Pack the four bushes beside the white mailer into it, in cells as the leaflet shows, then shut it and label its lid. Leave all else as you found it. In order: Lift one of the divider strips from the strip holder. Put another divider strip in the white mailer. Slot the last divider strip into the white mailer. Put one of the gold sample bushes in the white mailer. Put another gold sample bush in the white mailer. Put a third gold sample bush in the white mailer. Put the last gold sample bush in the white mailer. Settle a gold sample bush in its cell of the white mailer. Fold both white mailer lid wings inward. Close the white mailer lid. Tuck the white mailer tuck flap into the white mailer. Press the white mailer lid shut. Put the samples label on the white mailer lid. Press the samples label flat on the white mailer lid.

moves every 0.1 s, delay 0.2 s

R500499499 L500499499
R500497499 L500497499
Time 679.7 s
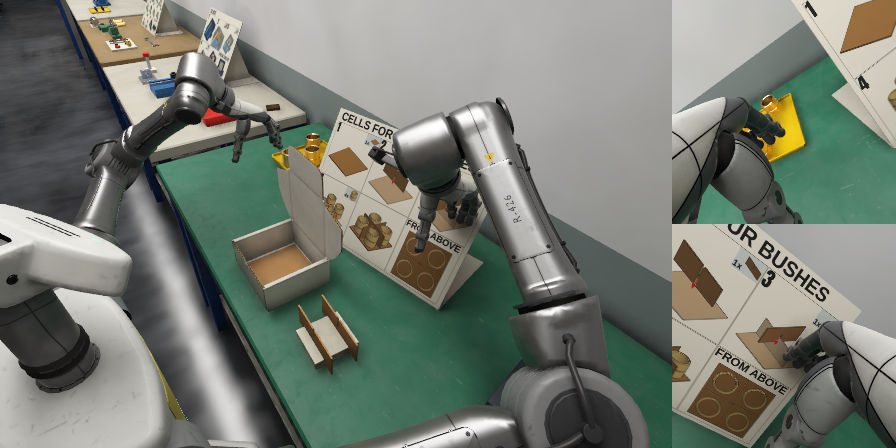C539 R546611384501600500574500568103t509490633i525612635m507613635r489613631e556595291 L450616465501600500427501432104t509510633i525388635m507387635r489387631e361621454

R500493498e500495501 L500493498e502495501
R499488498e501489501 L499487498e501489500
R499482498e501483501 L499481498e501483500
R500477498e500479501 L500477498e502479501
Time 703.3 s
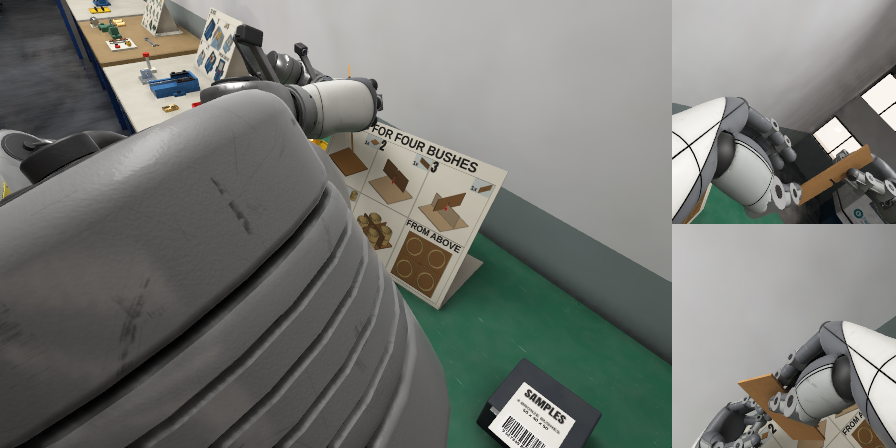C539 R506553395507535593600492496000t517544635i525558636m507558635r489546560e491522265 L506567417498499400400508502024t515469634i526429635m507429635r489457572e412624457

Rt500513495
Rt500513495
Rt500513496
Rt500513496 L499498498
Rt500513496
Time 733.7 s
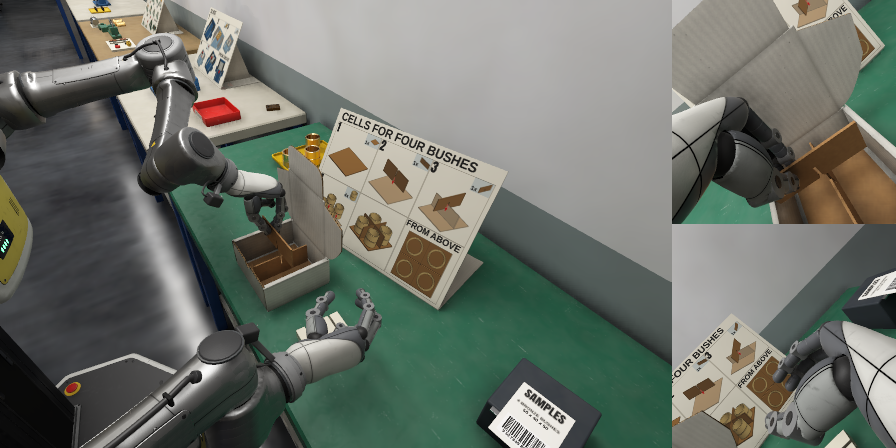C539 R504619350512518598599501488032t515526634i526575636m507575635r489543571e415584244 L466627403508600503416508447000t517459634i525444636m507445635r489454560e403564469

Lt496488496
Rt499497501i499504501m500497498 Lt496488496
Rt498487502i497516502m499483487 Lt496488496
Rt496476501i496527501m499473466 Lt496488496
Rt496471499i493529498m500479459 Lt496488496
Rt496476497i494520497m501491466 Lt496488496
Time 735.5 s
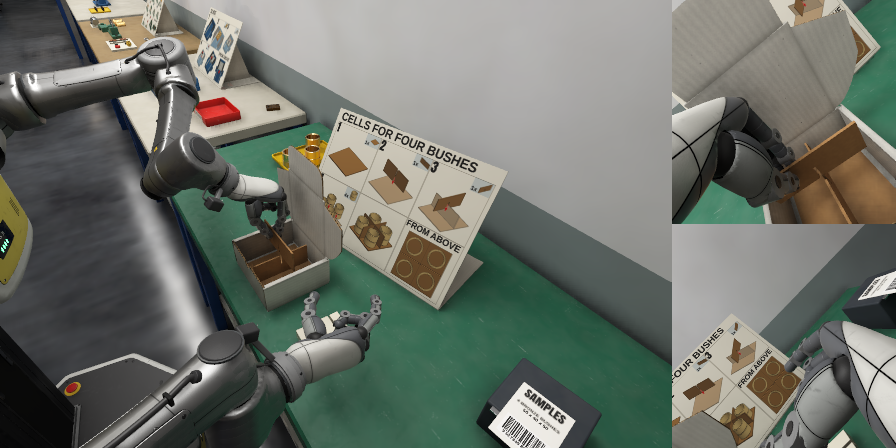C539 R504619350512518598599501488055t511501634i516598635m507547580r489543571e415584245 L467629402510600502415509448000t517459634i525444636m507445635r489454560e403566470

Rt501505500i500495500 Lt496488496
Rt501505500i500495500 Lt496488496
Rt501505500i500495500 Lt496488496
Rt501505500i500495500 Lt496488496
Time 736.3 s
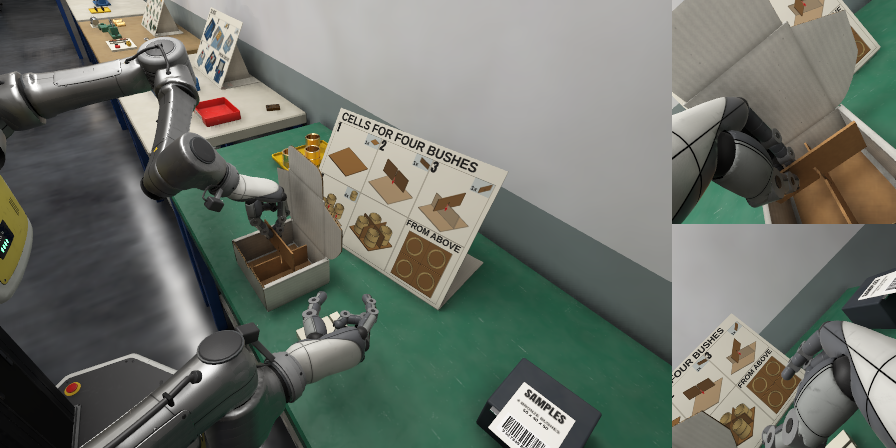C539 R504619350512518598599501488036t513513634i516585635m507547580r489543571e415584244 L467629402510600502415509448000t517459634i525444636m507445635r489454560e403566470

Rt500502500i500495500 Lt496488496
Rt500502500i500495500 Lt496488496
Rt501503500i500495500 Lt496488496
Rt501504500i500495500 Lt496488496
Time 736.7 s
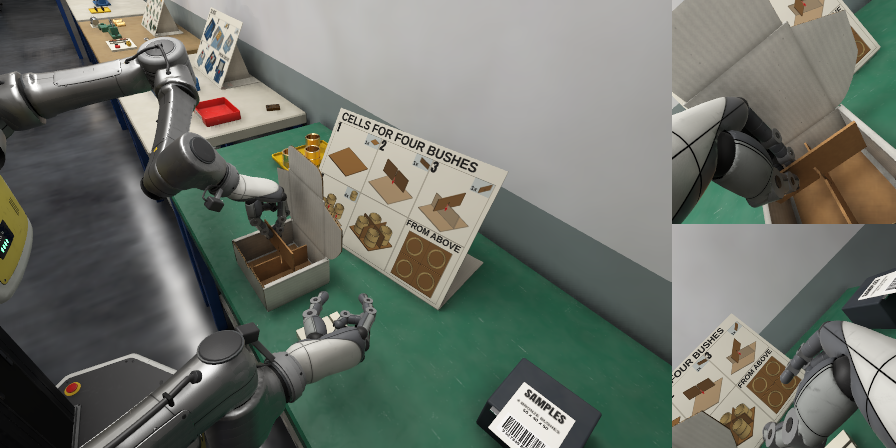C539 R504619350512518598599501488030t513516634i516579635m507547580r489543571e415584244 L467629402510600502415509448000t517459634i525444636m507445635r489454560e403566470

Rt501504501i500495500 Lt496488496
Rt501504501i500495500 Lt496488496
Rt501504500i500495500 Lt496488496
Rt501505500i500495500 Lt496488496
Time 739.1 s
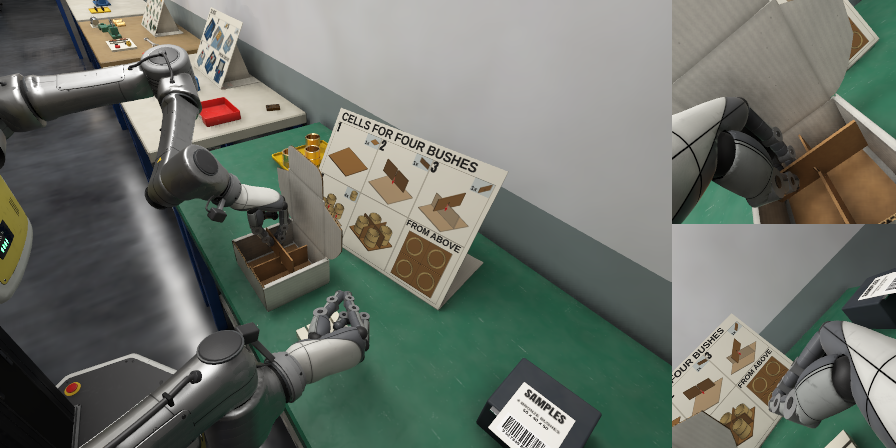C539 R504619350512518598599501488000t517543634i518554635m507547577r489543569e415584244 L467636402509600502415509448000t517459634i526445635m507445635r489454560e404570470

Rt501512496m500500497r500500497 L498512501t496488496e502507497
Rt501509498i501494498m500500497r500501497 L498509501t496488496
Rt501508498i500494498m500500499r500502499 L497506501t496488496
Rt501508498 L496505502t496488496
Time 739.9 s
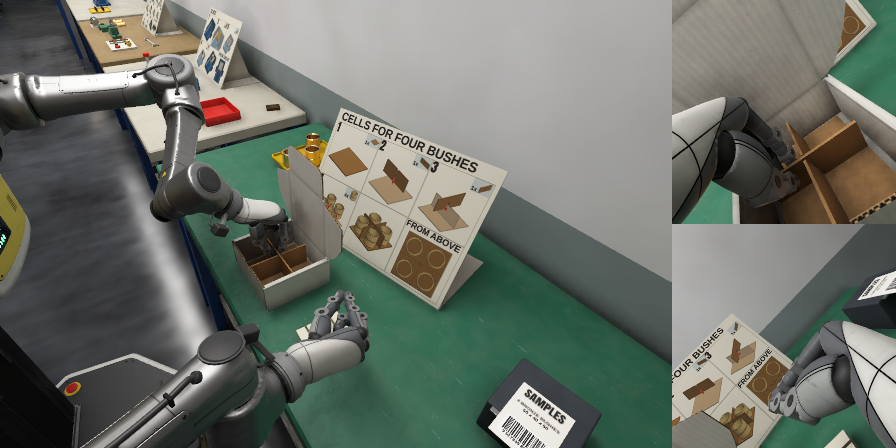C539 R504619350512518598599501488000t517543635i518555635m507547573r489545565e415584245 L466643402510600502415509448000t517459634i526445635m507445635r489454560e404575470

Rt501508498m500500501 Lt496488496
Rt501507498i501496498m500500501r500500501 Lt496488496
Rt501503499i500501500m500500502r500500502 Lt496488496
Rm500500503r500499503 Lt496488496
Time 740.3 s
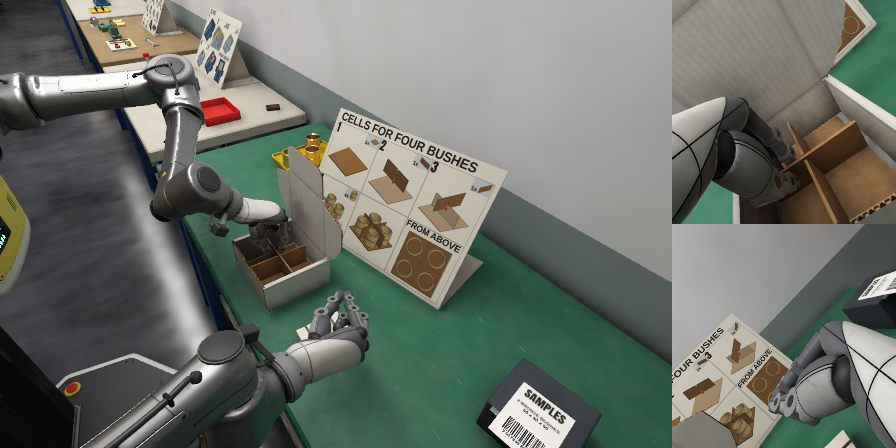C539 R504619350512518598599501488000t517542635i518554635m507547575r489544566e415584245 L466643402510600502415509448000t517459634i526445635m507445635r489454560e404575470

Rm500500504r500499503 Lt496488496
Rt501505499i499500500 Lt496488496
Rr500500501 Lt496488496
Rr500500501 Lt496488496
Rt501511497i501492498m500500499r500501500 Lt496488496
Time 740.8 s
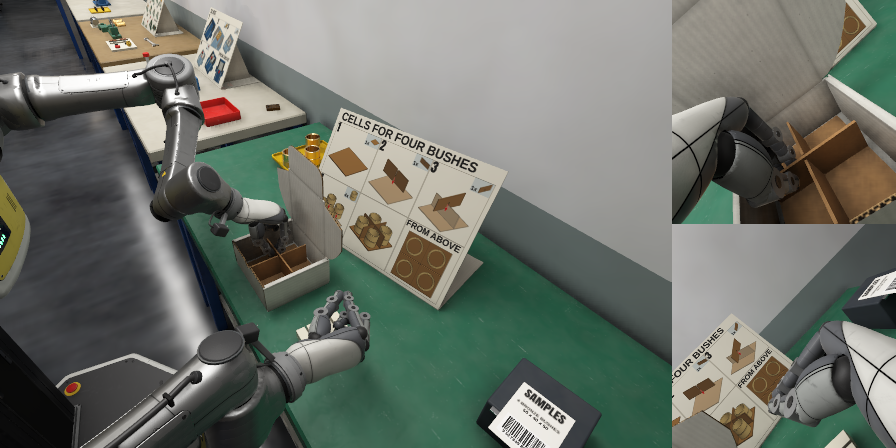C539 R504619350512518598599501488000t517542635i518554635m507547579r489543570e415584245 L466643402510600502415509448000t517459634i526445635m507445635r489454560e404575470

Rt501511497i501491497m500500497r500501497 Lt496488496
Rt501513496i502488496r500500497 Lt496490497i498504499m500505498
Rt501512496i502489496m500500497r500500497 Lt498496499i499502499m500502499
Rt501509497i501492497m500500497r500500497 Lt500501500i500500499m499500500
Rt501510497i501491497m500500497 Li501499500m500499500
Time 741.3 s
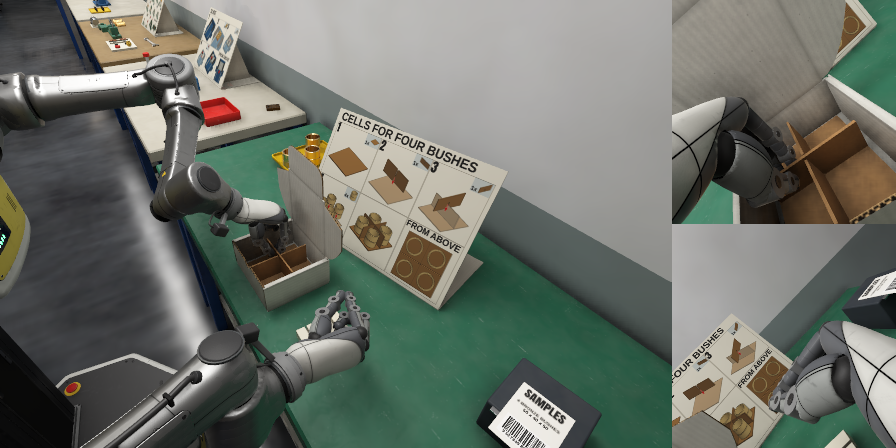C539 R504619350512518598599501488000t517544635i518555636m507547577r489544568e415584245 L466643402510600502415509448000t517459634i526444635m507445635r489454560e404575470

Rt501512496i502489496m500500497r500501497 Lm500499500
Rt501512496m500500497 Lt500500499i500499500m500498500
Rt501509497i502490497r500501498 Lt500502500i500498500m500497500
Rt501511496i502490496 Lt499506500i500493500m500493500r500501502
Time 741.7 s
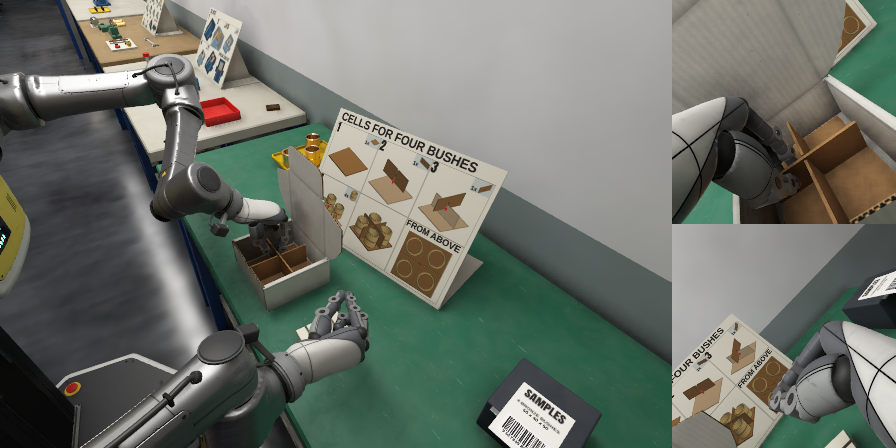C539 R504619350512518598599501488000t517544635i518556636m507547574r489544565e415584245 L466643402510600502415509448002t517461635i527443635m507444636r489454560e404575470

Rt501511496m500500499 Lt499509500i500489500m500489500r500501506
Rt501511496i501488496 Lt499506500i499491500r500503507
Rt502514495i502485495m500501498r500501499 Lt500502500r500502507
Rt501514495m500501498r500501498 Lt500499500r500501505
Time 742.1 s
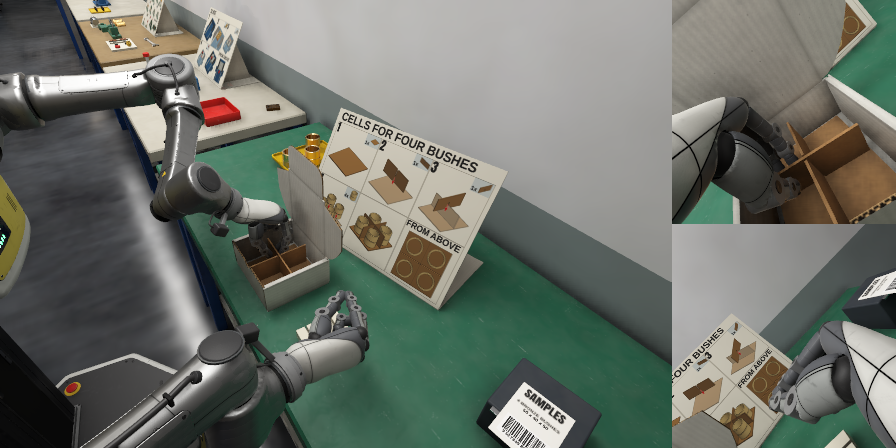C539 R504619350512518598599501488000t518545635i519556636m507547571r489545563e415584245 L466643402510600502415509448013t516466634i527437635m507437636r489455562e404575470

Rt501511496i502489496 L498498501r500500504
Rt500501500i499500500m500499503r500499502 L498491500t500499500
Rm500499506r500498506 L498481500
Rt501503499i500501500m500499508r500498507 L496469499
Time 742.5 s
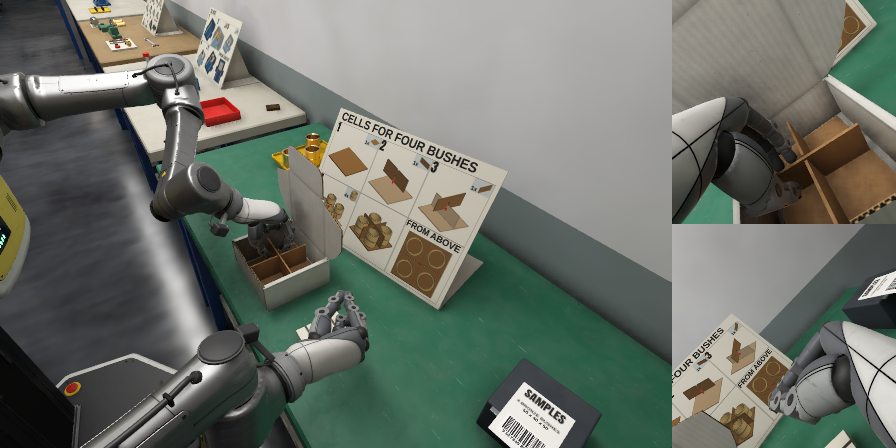C539 R504619350512518598599501488000t517544635i519554635m507548569r489546561e415584245 L466643403510600502415509448020t515468634i526432635m507431636r489457570e404575470

Rt502512496i502490497m500500504r500499504 L493462499e498476501
Rt501511497m500500499r500500499 L484463508501502501500
Rt501505499i500498499m500500499r500500499 L475468521503505501500
Rt501510497i501492497m500500499 L468477533504508502500
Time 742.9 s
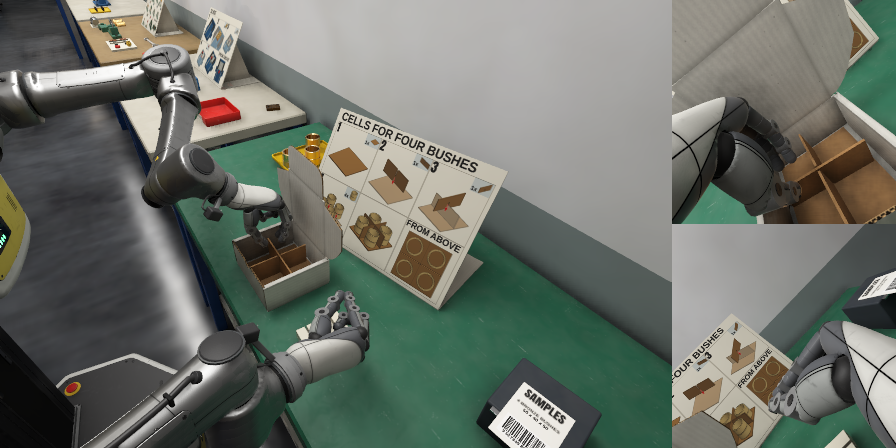C539 R504619350512518598599501488000t517543635i518555635m507547577r489544568e415584244 L465632402510599502415509448020t516468634i526432635m507431636r489457571e404568471

Rt501511497i501491497m500500499r500500499 L466486540504509503500e473485541
R499499501t501513496i502488496m500500497r500501498 L470492546504510503500e468488544
Rt501511496i502489496m500500497r500501497 L476495549505510503500e464491544
Rt501507498i501493498m500500499r500501499 L485498553505510503500e462495542
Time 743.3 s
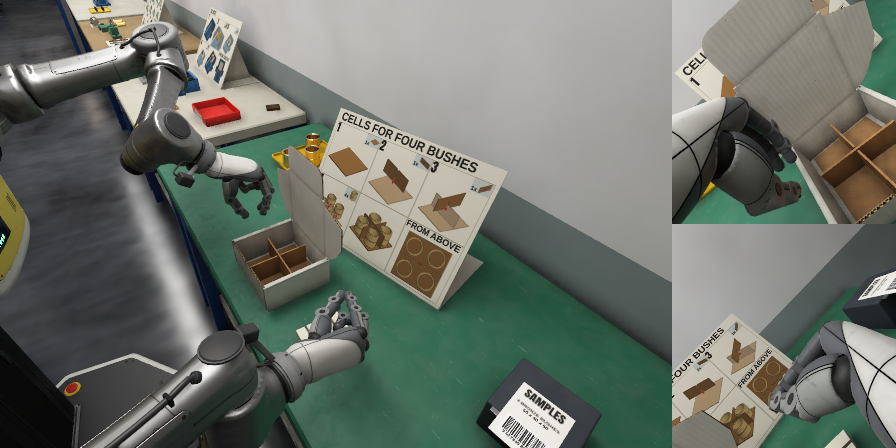C539 R504619350512518598599501488000t517545635i518556636m507547575r489544567e415584245 L453622414509599506410510457020t516468634i526432635m507431636r489457571e395560484

Rt500502499i499500500m500500502r500499502 L494500554505510503500e461498539
Ri499501500m500500505r500499504 L501501555504510502500e461499534
Rt501507498i501496499m500500505r500499505 L504505554504509502500e463502529
Rt502512496i502490496m500500501r500500501 L506504554504509502500e465502525
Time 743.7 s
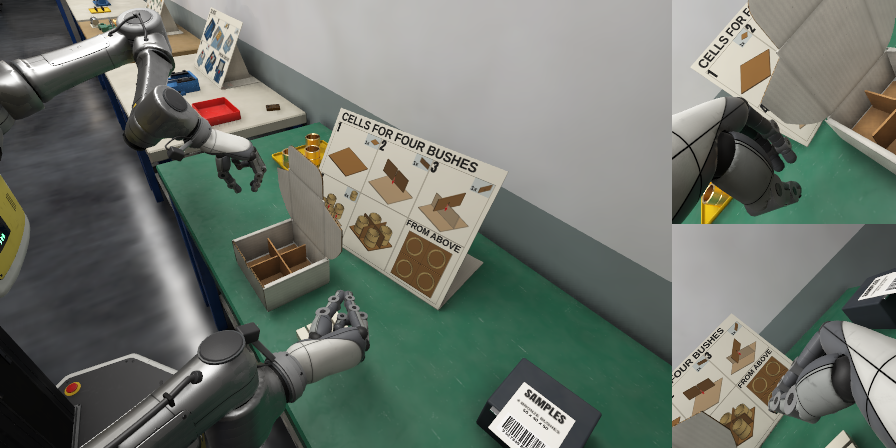C539 R504619350512518598599501488000t517543635i518555636m507547573r489545565e415584245 L447621435506599512405510472020t516468634i526432635m507431636r489457571e379557502

Rt501508498i501495499 L507503553504509502500e468501522
Rt501512496i501490496m500500498r500500498 L506502554504509501500e469500519
Rt502515495i502486495m500500497r500500497 L506503554504509501500
Rt501513496i502487496m500500497 L506504554504509501500
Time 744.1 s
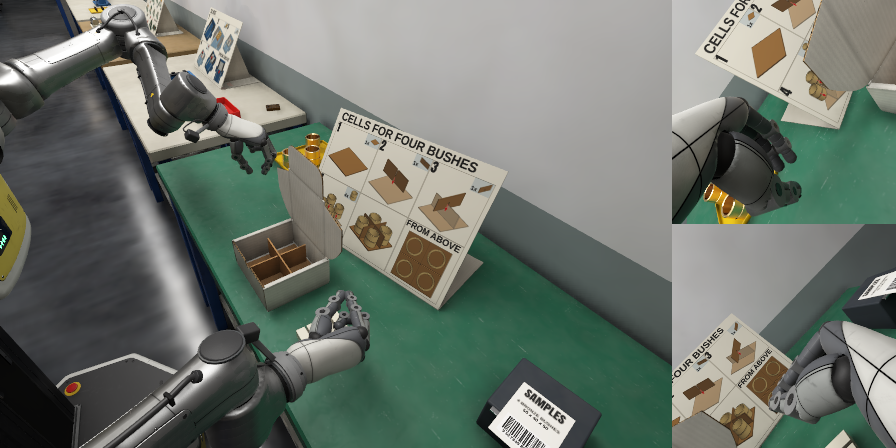C539 R504619350512518598599501488000t517544635i518556636m507547576r489544568e415584245 L450623458505598517401507486020t516468634i526432635m507431636r489457571e364557513

Rt501512496i502488496m500500497r500500497 L506504554504509501500
Rt501507498i501494498m500501498r500501498 L505503554504510501500
Rt500502499i500501500m500500502r500500501 L505502554504510501500e483496506
Ri500501500m500500505r500500504 L506502554505509501500
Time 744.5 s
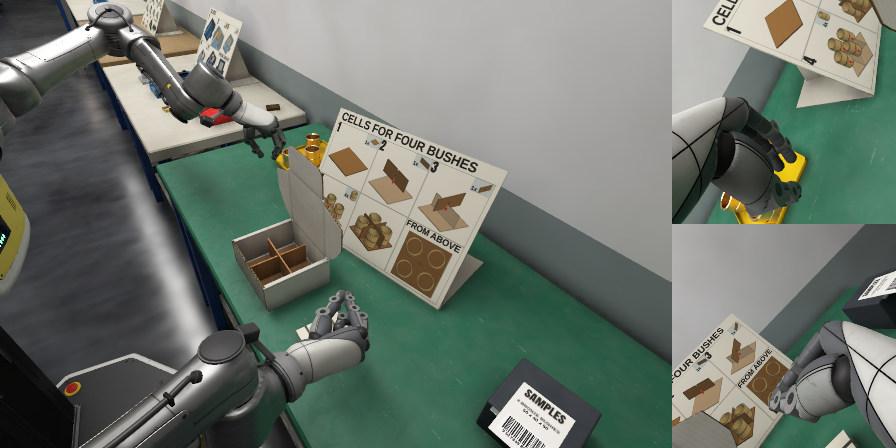C539 R504619350512518598599501488000t517544635i518555635m507547573r489544565e415584245 L452625481505597522400505499020t516468634i526432635m507431636r489457571e352558519

Ri500499500m500499506r500499505 L506503553505509501500
Ri500500501m500500504r500499504 L505504546504508501500
Rt501504499m500500503r500500503 L503502537503506501500
Rt502516495i502487495m500500498r500501499 L501500522502504500500
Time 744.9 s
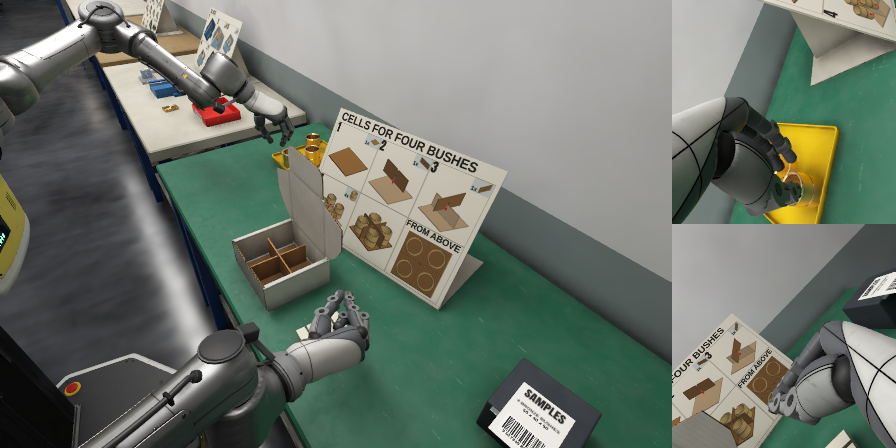C539 R504619350512518598599501488000t517542635i518555635m507547577r489544568e415584245 L455627503506596527401502514020t516468634i526432635m507431636r489457571e346556521

Rt502517495i503485495m500500497r500500497 L500499508
Rt502515495i503485495r500500497
Rt501511496i502489496m500500497r500500497
Rt501505498i499495498m500500497r500501497 L499500500
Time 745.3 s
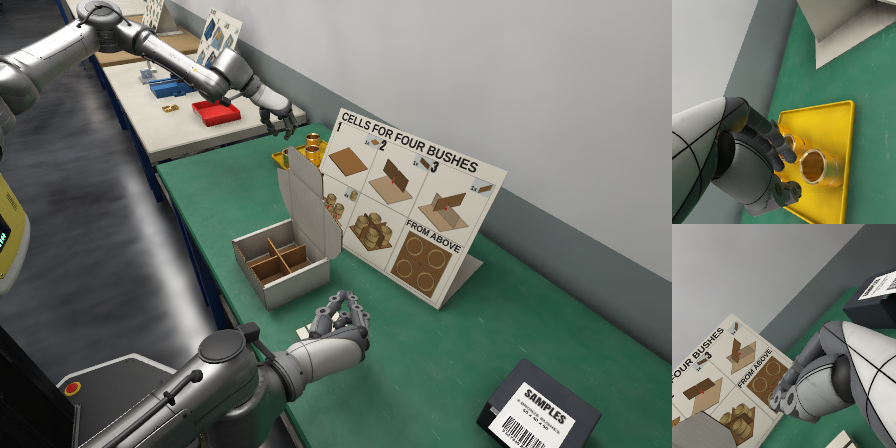C539 R504619350512518598599501488000t518545635i518556636m507547577r489544568e415584245 L457627514507595529402501520020t516468634i526432635m507431636r489457571e345556522

Rt500502500i498500500m500500499r500501500
Rt501503499m500500503r500500503
Rm500500505r500499505 L499500500
Rt501509497i501493498r500499503
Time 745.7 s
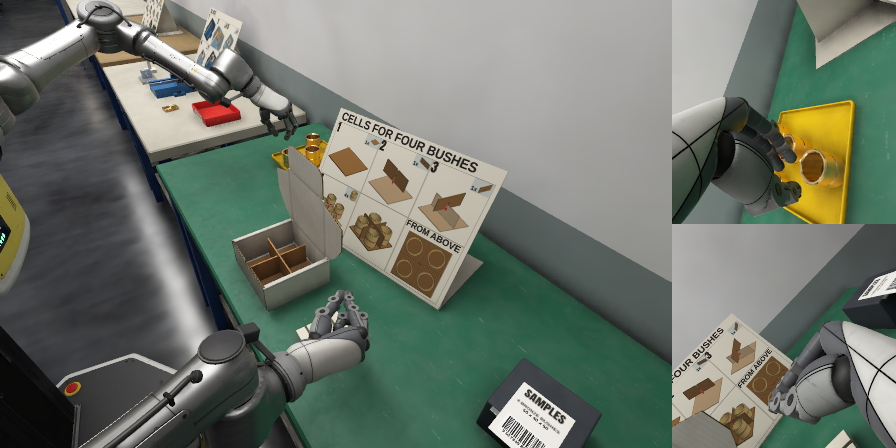C539 R504619350512518598599501488000t517542635i518554635m507547574r489545565e415584245 L457628514507595530402501520020t516468634i526432635m507431636r489457571e345556522

Rt501511497i502490497m500500499r500500499
Rt501512496i502489496m500500497r500500497
Rt501510497i501491497m500500497r500500497
Rt501509497i501492497m500500497r500501498
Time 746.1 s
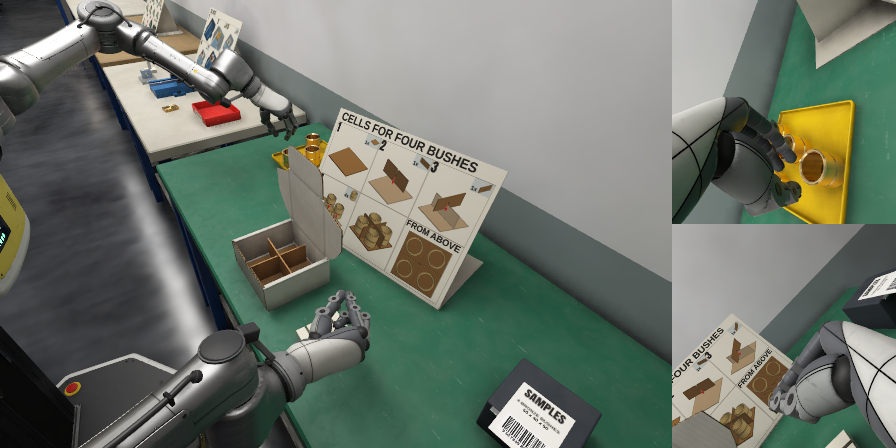C539 R504619350512518598599501488000t517544635i518556636m507547578r489544569e415584245 L457628514507595530402501520020t516468634i526432635m507431636r489457571e345556522

Rt501509497i502491497
Rt501509497
Rt501511496i502489496m500500499r500500499
Rt501511496m500501498r500500498
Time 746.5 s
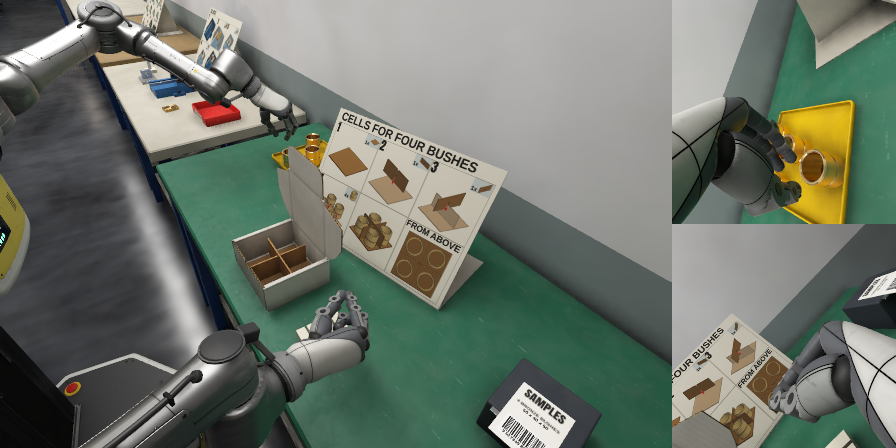C539 R504619350512518598599501488000t518545635i518556636m507547573r489545565e415584245 L457628514507595530402501520020t516468634i526432635m507431636r489457571e345556522

Rt501511496
Rt501513496i501487496m500501498r500501498
Rt501513495m500500498r500501498
Rt501511496i502489496
Rt500502500i500499500m500499501r500499501
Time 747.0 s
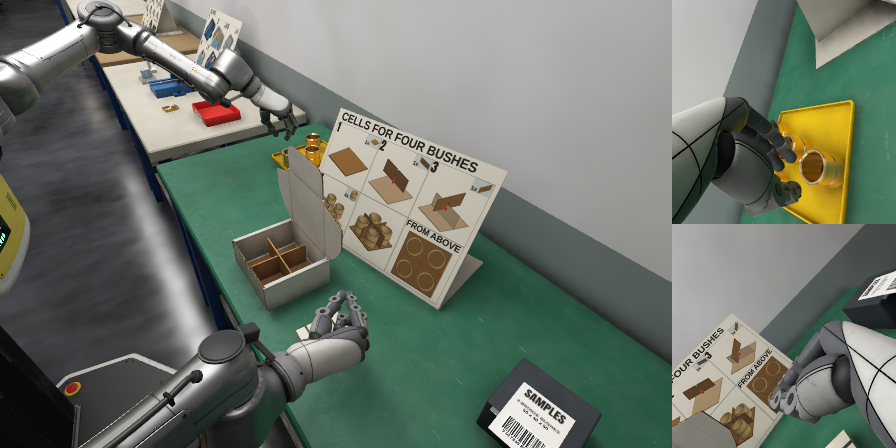C539 R504619350512518598599501488000t518545635i518556636m507548571r489545563e415584245 L457628514507595530402501520020t516468634i526432635m507431636r489457571e345556522

Rm500499505r500498505
Rm500499507r500498506
Rt501506498i501496499m500500506r500499506
Rt501507498r500500503
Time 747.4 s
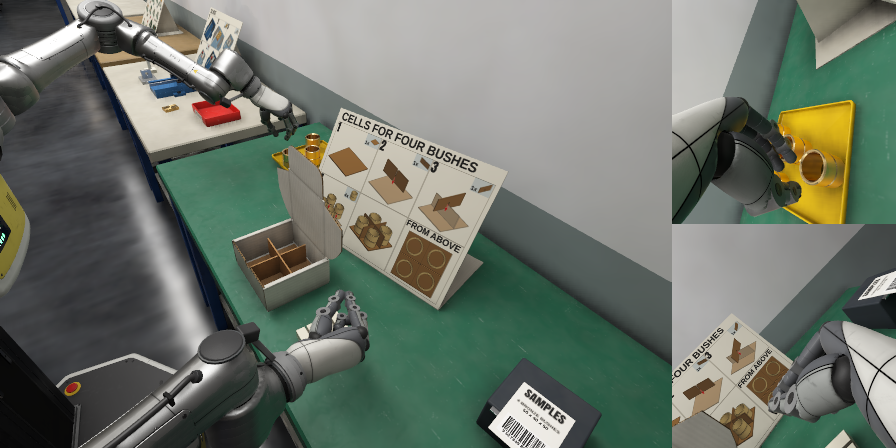C539 R504619350512518598599501488000t517543636i518556636m507547573r489544565e415584245 L457628514507595530402501520020t516468634i526432635m507431636r489457571e345556522

Ri501495498
Rt501508497i501493498r500500499
Rt501508497m500500499
Rt501511496i501489496m500500497r500501497
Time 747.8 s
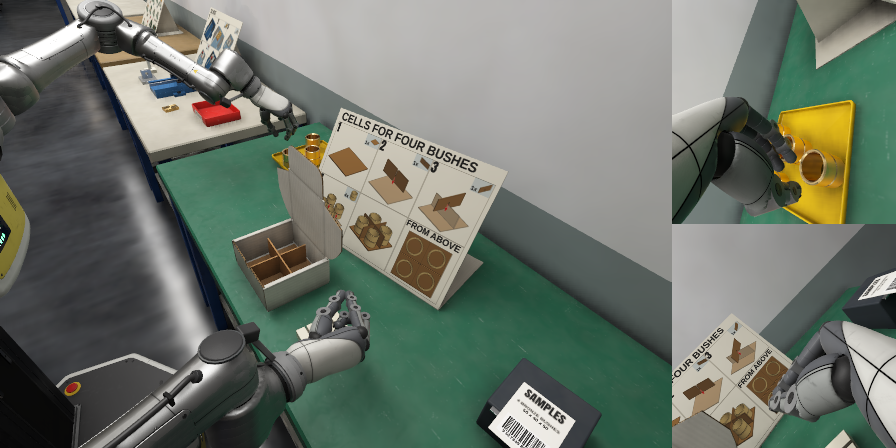C539 R504619350512518598599501488000t517544635i518556636m507547578r489544569e415584245 L457628514507595530402501520020t516468634i526432635m507431636r489457571e345556522

Rt501510497r500500497
Rt501511496i502489496m500500497r500500497
Rt501513496i502488496m500500497r500500497
Rt501513496m500500497
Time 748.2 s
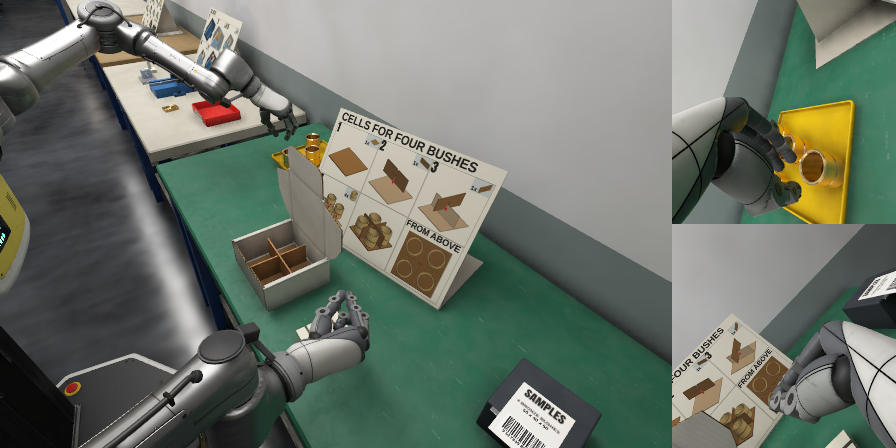C539 R504619350512518598599501488000t517544635i518556636m507547575r489544566e415584245 L457628514507595530402501520020t516468634i526432635m507431636r489457571e345556522

Rt501512496i502489496m500500497r500501498
Rt501507498i501494498m500501499
Rt500502499i500499500m500500502r500500502
Rm500500505r500499505
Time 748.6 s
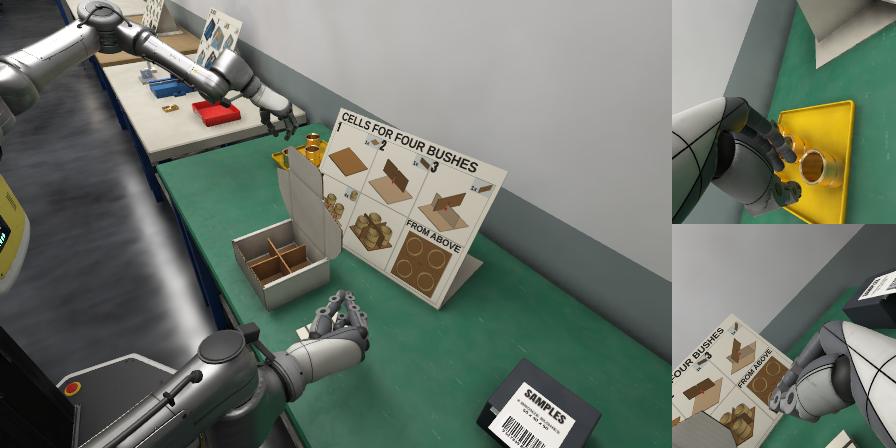C539 R504619350512518598599501488000t517544635i518555635m507547571r489545563e415584245 L457628514507595530402501520020t516468634i526432635m507431636r489457571e345556522

Rm500499506r500499506
Rt501512496i501491497m500500503r500500503
Rt502514496i502488496m500500498r500501498
Rt502513496i502489496r500500497
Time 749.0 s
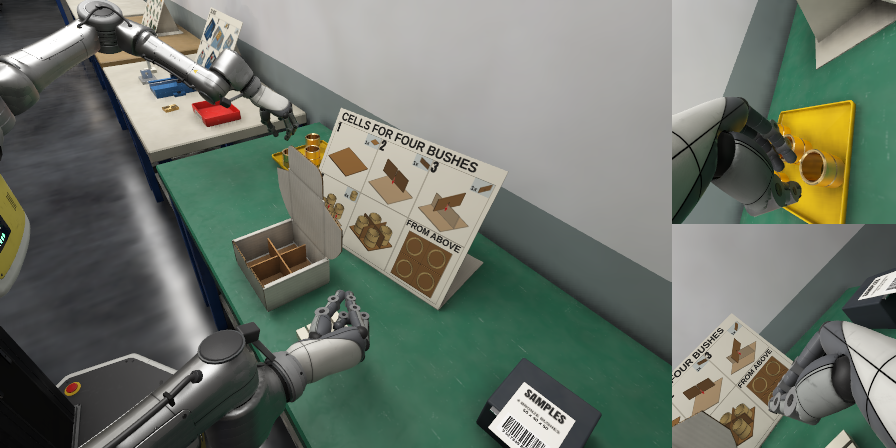C539 R504619350512518598599501488000t517543635i518556636m507547577r489544568e415584245 L457628514507595530402501520020t516468634i526432635m507431636r489457571e345556522

Rt501510497i501492497m500500497r500500497
Rt500502499i500500501m500500499r500500499
Rm500500503r500500502
Rm500500504r500499504
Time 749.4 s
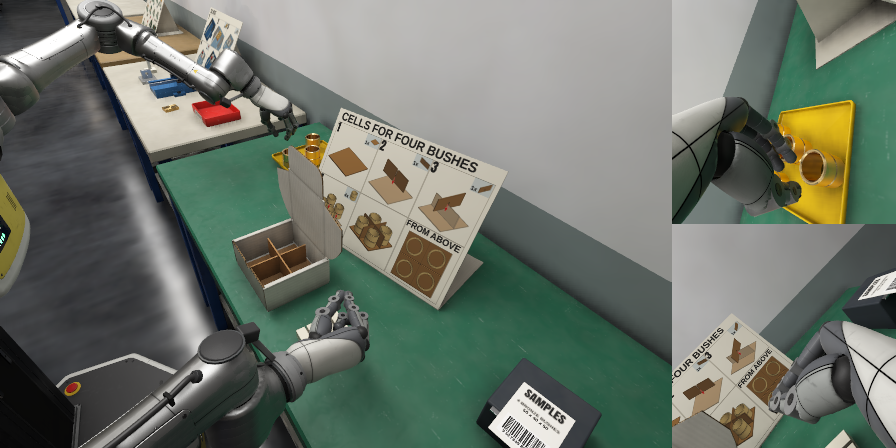C539 R504619350512518598599501488000t517543635i518554635m507547574r489544565e415584245 L457628514507595530402501520020t516468634i526432635m507431636r489457571e345556522

Rt501512497i501492497
Rt502514496i502488496m500500498r500500499
Rt501505499i501498500r500500497
Rt501503499i500501500m500500499r500501499
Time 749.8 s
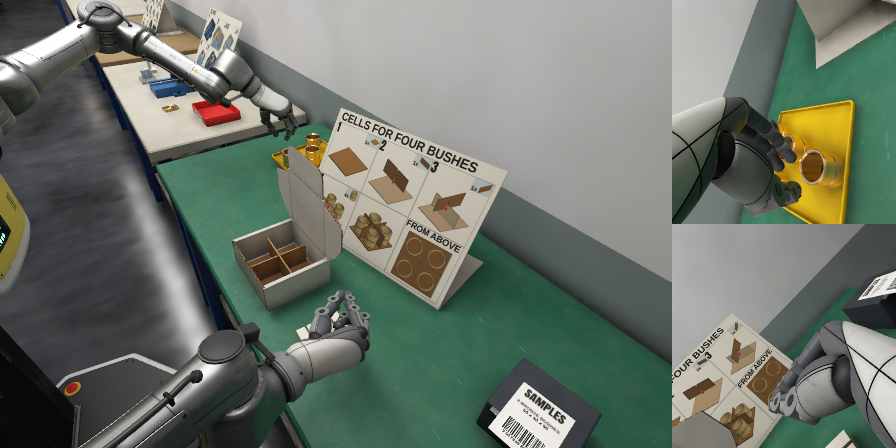C539 R504619350512518598599501488000t517543635i518554635m507547577r489543569e415584245 L457628514507595530402501520020t516468634i526432635m507431636r489457571e345556522

Rm500500503r500500502
Rm500500504r500500503
Rm500500503r500500503
Rm500500502r500500502
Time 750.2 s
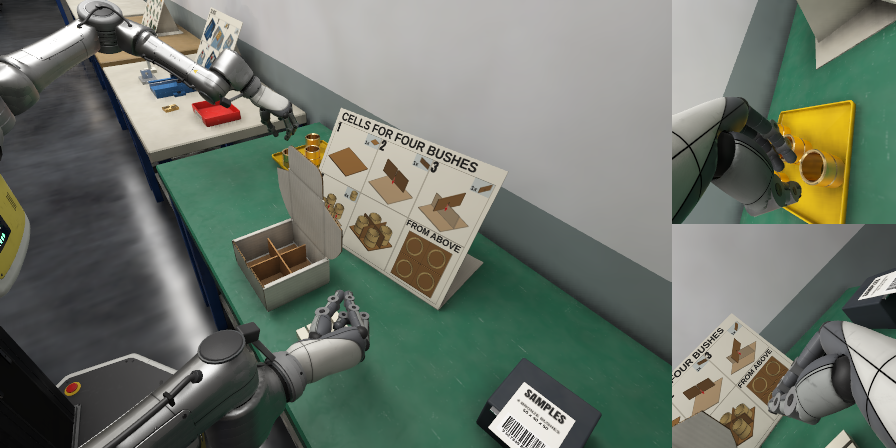C539 R504619350512518598599501488000t517542635i518555635m507547577r489544568e415584245 L457628514507595530402501520020t516468634i526432635m507431636r489457571e345556522

hold
Rm500500501
Rr500500501
hold
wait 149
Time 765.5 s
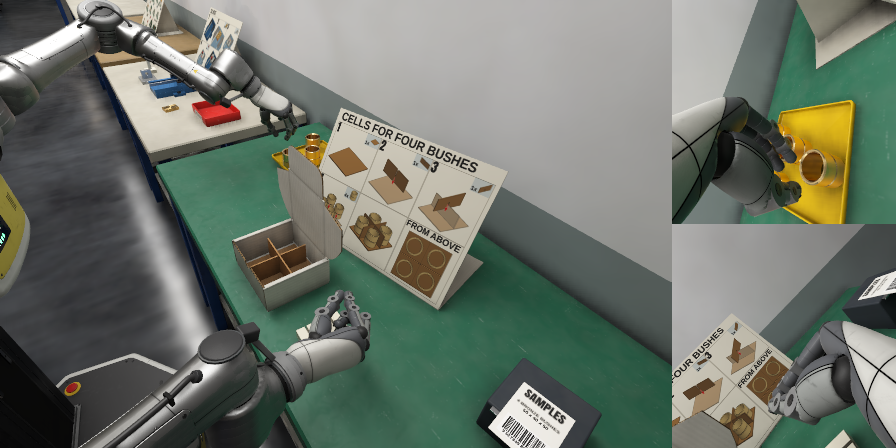C539 R504619350512518598599501488000t517542635i518555635m507547580r489544571e415584245 L457628514507595530402501520020t516468634i526432635m507431636r489457571e345556522

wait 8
Li500499500
Lt499505501i500492502m500504497
Lt497519502i498478503m499517482
Lt495531501i496466501m499522463
Lt495534498i493467497m500513456
Lt496525497i494479496m501505468
Li495491497
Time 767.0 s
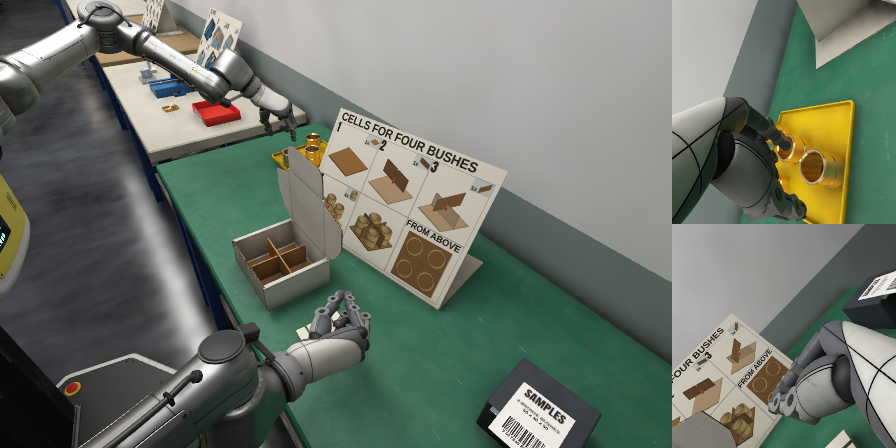C539 R504619350512518598599501488000t517542635i518555635m507547580r489544571e415584245 L457628514507595530402501520047t512491636i523402638m505452607r489457571e345556522

Li497497499m500501493
Lm500500495
hold
hold
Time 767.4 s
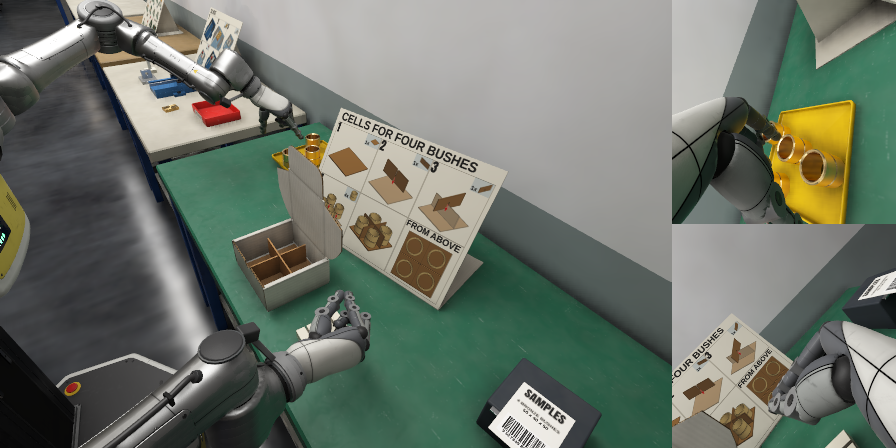C539 R504619350512518598599501488000t517542635i518555635m507547580r489544571e415584245 L457628514507595530402501520073t509510633i517388634m506453582r489457571e345556522

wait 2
Lt501496501i500502501
Lt501493500i500505501
Rt501505499i500499500 Lt502490500i500508501
Lt502490500i500508500
Rt501511497i501493498m500500499r500500499 Lt502490500i500505499
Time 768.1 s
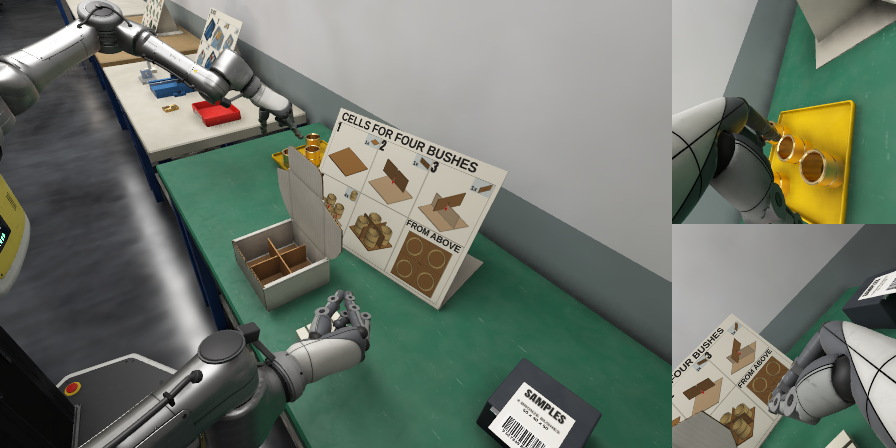C539 R504619350512518598599501488000t517542635i518555636m507547580r489544571e415584245 L457628514507595530402501520067t509506634i516391635m506453580r489457571e345556522

Rt501511497i501491497m500500497r500500497 Lt502490500
Rt501509497m500500496 Lt502489500i500505499
Rt501508497i501492497r500500497 Lt502489500i500507499
Rt501508498m500500498r500500498 Lt502489501i500510500
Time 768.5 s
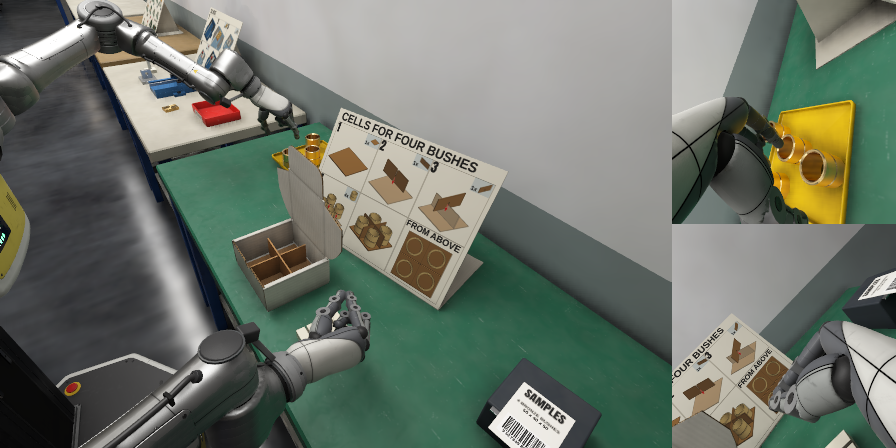C539 R504619350512518598599501488000t517545635i518556636m507547579r489544570e415584245 L457628514507595530402501520049t511493634i516401636m506453580r489457571e345556522

Rt501510497i502490497m500500498r500501498 Lt502490500i500510500
Rt501513496i502487496m500500497r500501497 Lt501492500i500511500
Rt501510497i502490497m500500497 Lt501493500i500511500
Rt501506498i501494498m500500499 Lt501494500i500511500
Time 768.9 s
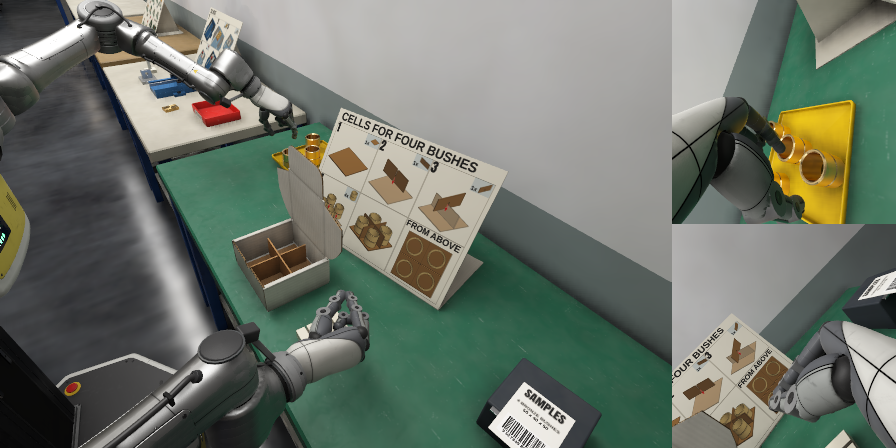C539 R504619350512518598599501488000t517545635i518557636m507547575r489544567e415584245 L457628514507595530402501520031t514480634i516412635m506453580r489457571e345556522

Rt500502499i500499500m500500502r500499502 Lt501493500i500511500
Rm500500505r500499504 Lt500499500i500505500
Rm500500505r500499505 Lt500493498i500508498m500500499r500500499
Rt501510497i501492498m500500503r500500502 Lt500501500i500501500m500500501r500500501
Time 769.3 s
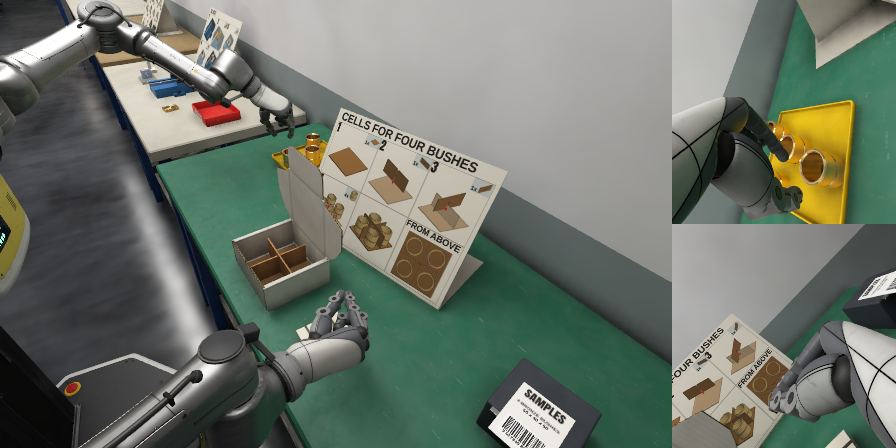C539 R504619350512518598599501488000t517543635i518555636m507547573r489545565e415584245 L457628514507595530402501520016t515472634i517425636m506453580r489457571e345556522

Rt502512497i502490497m500500498r500500499 Lt501498500i500504500r500500501
Rt501512497m500500497r500500497 Lt500499501
Rt501510497m500500497r500500497 Lt500499500i500501500r500500499
Rt501506498i501494498m500500498r500501498 Lt501489497i501511497m500499498r500500498
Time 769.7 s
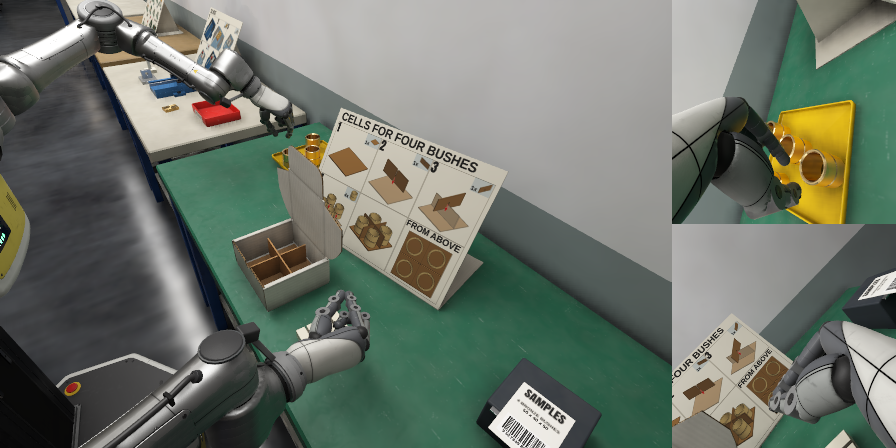C539 R504619350512518598599501488000t517544635i518556636m507547577r489544569e415584245 L457628514507595530402501520011t515469634i517430635m507454580r489457572e345556522

Rt501505498i500495498m500500501r500501500 Lt500500501i500501500m500499500r500500499
Rt501506498i501494498r500500502 Lt500497499i500503499m500500499
Rt501510496i501490496m500500501r500500501 Lt500489497i501510497m500500498r500499498
Rt501513496i502487496m500501497r500500498 Lt499502501i499497501m500500501r500500501
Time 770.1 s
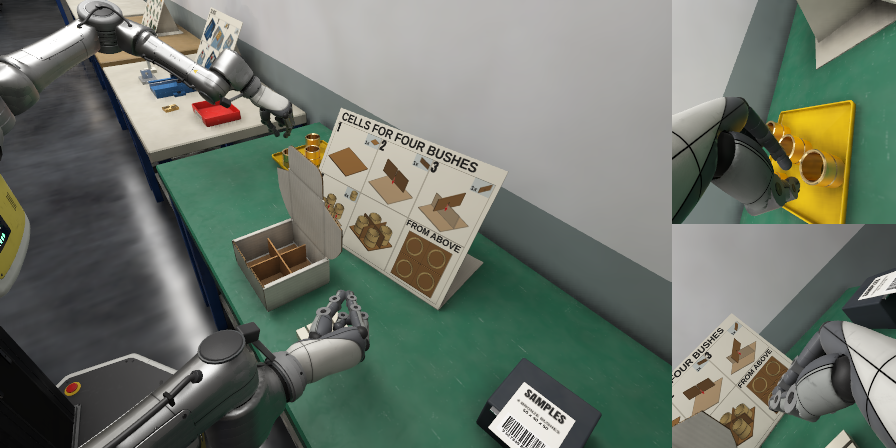C539 R504619350512518598599501488000t517544635i518557636m507547574r489544566e415584245 L457628514507595530402501520001t517463633i517437634m507453579r489457570e345556522

Rt502513495m500500497 Lt499505502m500500501
Rt501514495i502486495m500500497r500500497
Rt501509497i501491497m500500497r500501497
Rt501510497i502490497m500501498r500501498
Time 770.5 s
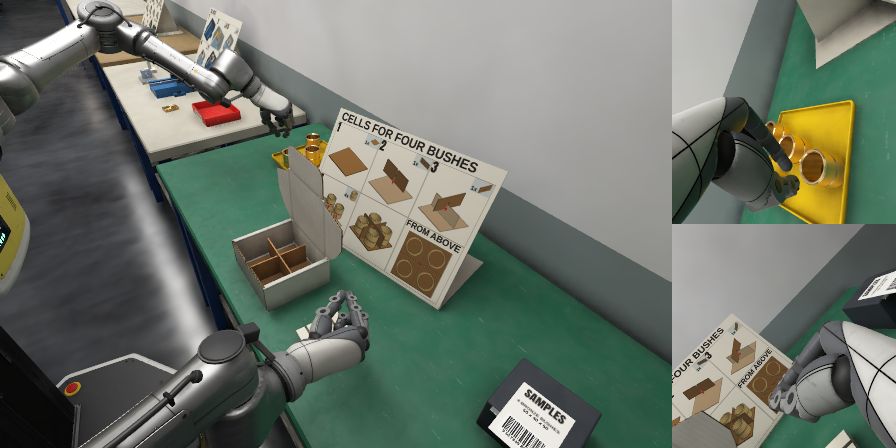C539 R504619350512518598599501488000t518545635i518556636m507548573r489544565e415584245 L457628514507595530402501520003t516463634i517436635m507453580r489457571e345556522

Rt501510497r500501500
Rt501509497i502491497m500500501r500500501
Rt501505499i500497499m500499503r500499503 L498499499
Rt500502499i499500500m500499505r500498504
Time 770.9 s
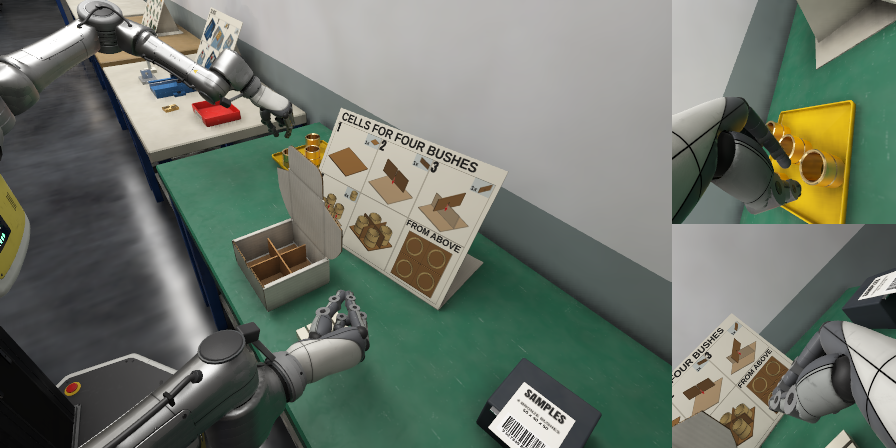C539 R504619350512518598599501488000t517544635i519555636m507548571r489546563e415584245 L457628514507595530402501520007t516466635i517433635m507453580r489457572e345556522

Rm500500506r500499505
Rt501506498i500497499m500500505r500499504
Rt501513496i502489496m500500501r500500501 L499499500
Rt501514496i502487496m500500497r500500497
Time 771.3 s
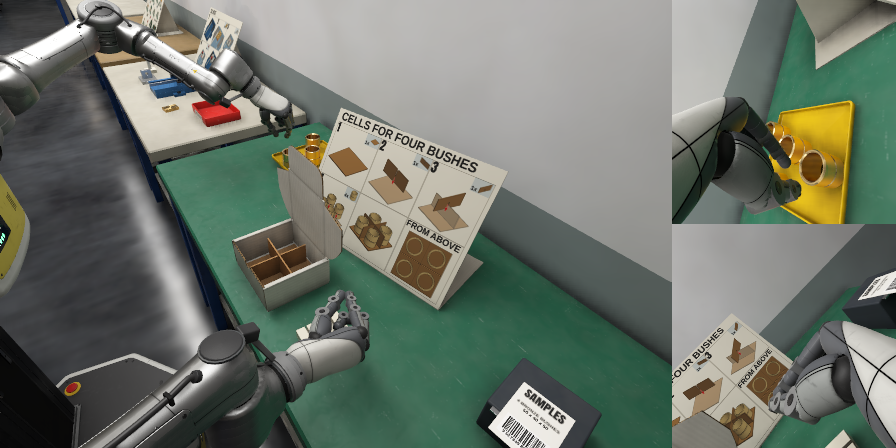C539 R504619350512518598599501488000t517543635i518557636m507547577r489544568e415584245 L457628514507595530402501520007t516466635i517433635m507453580r489457572e345556522

Rt501514495i502487495
Rt501510497i502490497m500500497r500500497
Rt500502499i500499500r500501499
Ri500501500m500500502r500500502
